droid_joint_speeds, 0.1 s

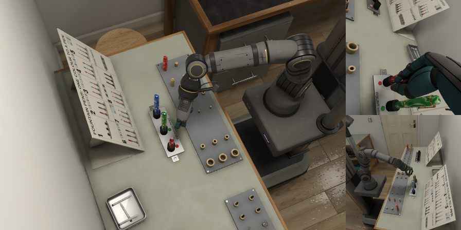R joints -24 12 -39 92 43 64 -72, 509 18 987, -1 0 -100, 71 71 -1, 3, tips 13 31 104, 18 44 105, 3 48 105. Torso joints 434. Base. Camera 776 476 2148, -19 -39 -90, -92 38 3

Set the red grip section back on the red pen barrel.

[0.30, 0.52, 0.17, -0.72, 0.25, 0.60, -0.40, 1.00, -0.005, 0.013, -0.005, -0.006, -0.021, 0.000, 0.000, 0.000, 0.000, 0.000, 0.000, 0.000, 0.00]
